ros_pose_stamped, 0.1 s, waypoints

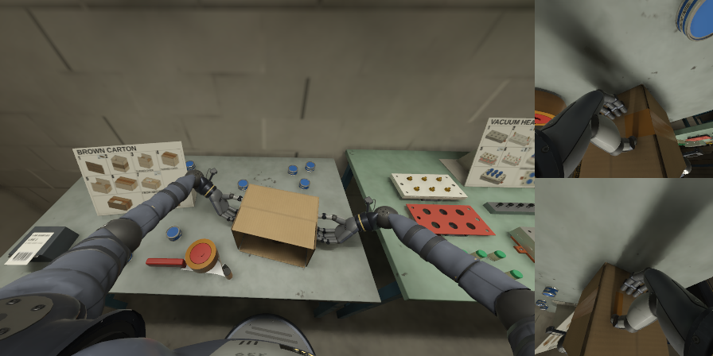R 500 -122 873, 10 99 -1, -25 2 -97, 50, tips 16 14 125, 21 79 125, 4 79 125, -12 80 122, -28 82 109. L 526 173 873, -9 -100 0, 26 -2 97, 50, tips 15 -15 124, 21 -79 125, 4 -80 125, -13 -80 122, -28 -82 109. Base. Head 9 47. Camera 131 12 1494, 67 11 -73, 16 -99 0
right_pose: {position: {x: 0.5002, y: -0.1218, z: 0.8735}, orientation: {x: -0.698, y: 0.125, z: 0.054, w: 0.703}}
right_gripper: {position: 0.0498}
right_thumb: {thumb_x: 0.0155, thumb_y: 0.0143, thumb_z: 0.1248}
right_index: {index_x: 0.0211, index_y: 0.0792, index_z: 0.1253}
right_middle: {middle_x: 0.0041, middle_y: 0.0792, middle_z: 0.1251}
right_ring: {ring_x: -0.0125, ring_y: 0.0804, ring_z: 0.1218}
right_little: {little_x: -0.0276, little_y: 0.0819, little_z: 0.1092}
left_pose: {position: {x: 0.5262, y: 0.1730, z: 0.8734}, orientation: {x: 0.704, y: 0.060, z: -0.123, w: 0.697}}
left_gripper: {position: 0.0496}
left_thumb: {thumb_x: 0.0153, thumb_y: -0.0147, thumb_z: 0.1241}
left_index: {index_x: 0.0212, index_y: -0.0787, index_z: 0.1251}
left_middle: {middle_x: 0.0038, middle_y: -0.0799, middle_z: 0.1251}
left_ring: {ring_x: -0.0127, ring_y: -0.0802, ring_z: 0.1218}
left_little: {little_x: -0.0278, little_y: -0.0819, little_z: 0.1088}
base: {forward: 0.0000, left: 0.0000, turn_left: 0.000}
head: {pan: 0.158, tilt: 0.820}

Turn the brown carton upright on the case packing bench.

right_pose: {position: {x: 0.4988, y: -0.1158, z: 0.8759}, orientation: {x: -0.697, y: 0.125, z: 0.056, w: 0.704}}
right_gripper: {position: 0.0491}
right_thumb: {thumb_x: 0.0164, thumb_y: 0.0155, thumb_z: 0.1245}
right_index: {index_x: 0.0210, index_y: 0.0797, index_z: 0.1254}
right_middle: {middle_x: 0.0039, middle_y: 0.0795, middle_z: 0.1252}
right_ring: {ring_x: -0.0125, ring_y: 0.0802, ring_z: 0.1218}
right_little: {little_x: -0.0278, little_y: 0.0824, little_z: 0.1087}
left_pose: {position: {x: 0.5245, y: 0.1669, z: 0.8753}, orientation: {x: 0.703, y: 0.057, z: -0.124, w: 0.698}}
left_thumb: {thumb_x: 0.0137, thumb_y: -0.0141, thumb_z: 0.1240}
left_index: {index_x: 0.0211, index_y: -0.0794, index_z: 0.1257}
left_middle: {middle_x: 0.0038, middle_y: -0.0800, middle_z: 0.1252}
left_ring: {ring_x: -0.0127, ring_y: -0.0801, ring_z: 0.1218}
head: {pan: 0.149, tilt: 0.819}
